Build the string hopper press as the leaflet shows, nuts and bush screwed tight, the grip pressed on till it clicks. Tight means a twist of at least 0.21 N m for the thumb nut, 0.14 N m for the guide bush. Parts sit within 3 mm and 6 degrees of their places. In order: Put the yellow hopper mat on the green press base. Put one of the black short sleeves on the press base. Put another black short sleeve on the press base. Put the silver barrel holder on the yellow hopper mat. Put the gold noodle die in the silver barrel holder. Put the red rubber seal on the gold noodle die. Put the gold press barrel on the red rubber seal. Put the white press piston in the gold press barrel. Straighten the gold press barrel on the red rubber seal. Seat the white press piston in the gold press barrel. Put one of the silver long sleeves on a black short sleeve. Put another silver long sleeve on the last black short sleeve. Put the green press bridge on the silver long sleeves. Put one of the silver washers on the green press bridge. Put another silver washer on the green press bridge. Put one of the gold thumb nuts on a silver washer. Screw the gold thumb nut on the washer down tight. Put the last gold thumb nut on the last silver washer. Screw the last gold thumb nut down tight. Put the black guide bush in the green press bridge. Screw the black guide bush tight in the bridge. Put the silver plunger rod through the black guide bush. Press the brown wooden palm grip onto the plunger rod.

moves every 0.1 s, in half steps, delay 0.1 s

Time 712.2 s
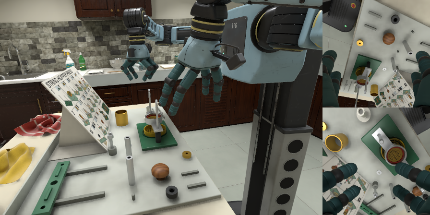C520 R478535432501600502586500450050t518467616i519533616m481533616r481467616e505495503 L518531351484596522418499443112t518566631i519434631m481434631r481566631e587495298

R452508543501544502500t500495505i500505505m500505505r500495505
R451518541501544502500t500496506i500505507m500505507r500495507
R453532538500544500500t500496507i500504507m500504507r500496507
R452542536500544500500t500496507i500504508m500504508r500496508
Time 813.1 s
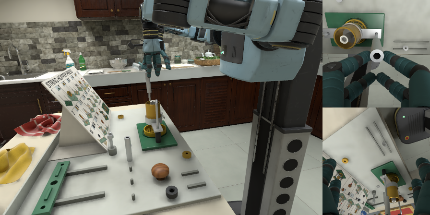C520 R493531493493597477595500469112t518434631i519566631m481566631r481434631e558493551 L491531441501600501478499598012t518515631i519486630m481492628r481508628e510481367

L503512497
L501512498
L501512498
L501512498
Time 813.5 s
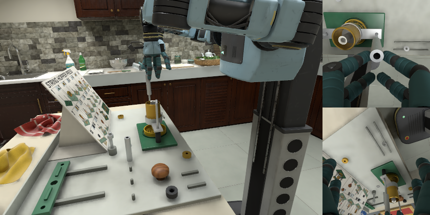C520 R493531493493597477595500469112t518434631i519566631m481566631r481434631e558493551 L491534440501600501478499598012t518515631i519486631m481491629r481509628e510483367

L503512497
L505514496
L505514496
L503514497
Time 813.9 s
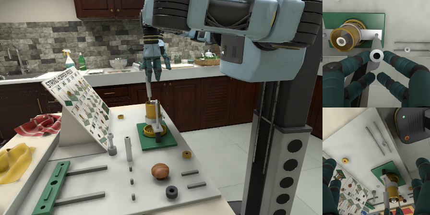C520 R493531493493597477595500469112t518434631i519566631m481566631r481434631e558493551 L491536440501600501478499598012t518515631i519486631m481491629r481509628e510483366

L501512498
L501512498
L501514498
L504514499i500508497m500501500r500499500
